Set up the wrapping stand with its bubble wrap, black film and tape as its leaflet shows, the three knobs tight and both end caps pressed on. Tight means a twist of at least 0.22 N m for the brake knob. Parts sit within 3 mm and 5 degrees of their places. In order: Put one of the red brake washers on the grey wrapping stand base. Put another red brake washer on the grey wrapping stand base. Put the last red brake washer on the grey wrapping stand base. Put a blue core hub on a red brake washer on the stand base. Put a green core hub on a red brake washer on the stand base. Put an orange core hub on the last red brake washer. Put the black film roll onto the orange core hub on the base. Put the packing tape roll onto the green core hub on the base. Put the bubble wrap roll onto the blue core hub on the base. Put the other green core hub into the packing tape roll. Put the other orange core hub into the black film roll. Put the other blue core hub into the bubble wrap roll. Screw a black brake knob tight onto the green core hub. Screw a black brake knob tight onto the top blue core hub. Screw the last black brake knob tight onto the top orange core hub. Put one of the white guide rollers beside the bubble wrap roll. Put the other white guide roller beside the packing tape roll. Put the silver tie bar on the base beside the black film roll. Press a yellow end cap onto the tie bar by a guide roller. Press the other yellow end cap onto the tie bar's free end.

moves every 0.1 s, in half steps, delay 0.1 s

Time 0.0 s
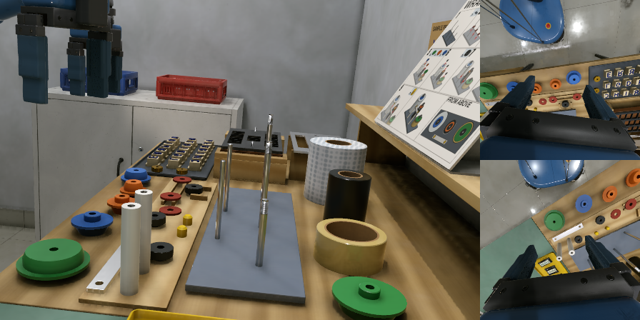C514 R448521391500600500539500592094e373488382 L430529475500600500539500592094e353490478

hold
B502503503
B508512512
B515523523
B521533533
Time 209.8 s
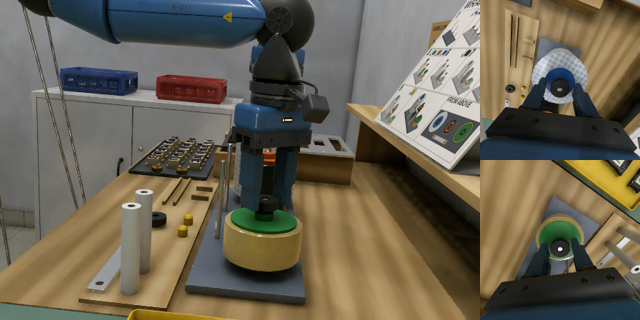C514 R512552394500600501419500441044e434484410 L516533464499600501600501504052e447478502

hold
hold
L498500499
hold
hold
L500500500
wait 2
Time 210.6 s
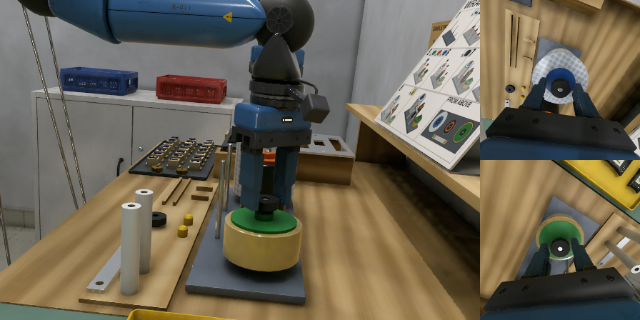C514 R512552394500600501419500441044e434484410 L516533463499600501600501504052e447479502

hold
R500500500500500500460
R500500500500500500460
R500498500500500500460
hold
R500500500500500500464
hold
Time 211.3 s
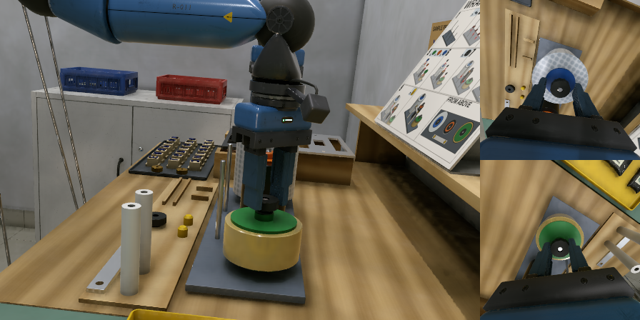C514 R512552394500600500419500441033e434484410 L516533463499600501600501504052e447478502

hold
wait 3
R499500502501524498500 L499490502
R499500502500552500500 L497478503
R499500502500574500500 L491464507
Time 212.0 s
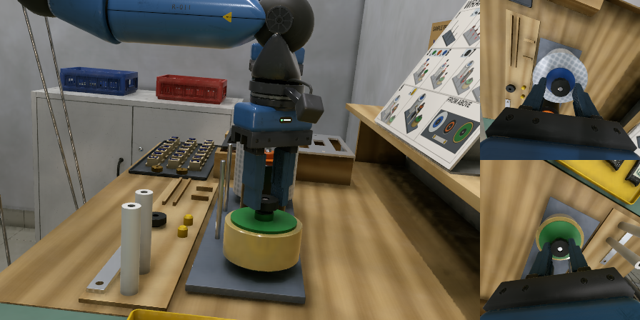C514 R512552394500600500407500464033e434484411 L515530464499600501600501504052e447479503

R499498502500590500500 L480456511
R499500502500596500500 L462462523
R499500502500596500500 L446476535
R499500502500596500500 L431492544
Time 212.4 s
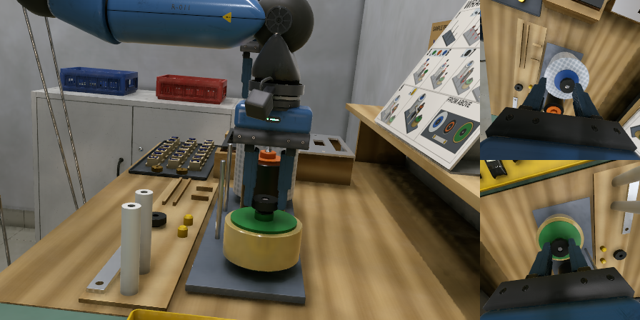C514 R511552394500600500407500536033e434484411 L506523470500600500600500504052e440483506

R501498503500596500500 L423506547
R502498501500598500500 L417516547
R502498501500596500500 L411520545
R502498501500596500500 L409524544
